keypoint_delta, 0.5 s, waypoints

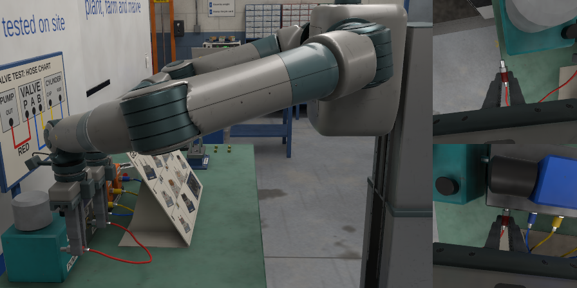R -314 540 1099, 0 100 0, 5 0 100, 15. L -315 502 896, 0 100 0, 6 0 100, 15. Base. Camera 607, 0 29 96, 100 2 0

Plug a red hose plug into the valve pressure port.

R493499500500501515498501485 L500500500499500485501500515 B500500500
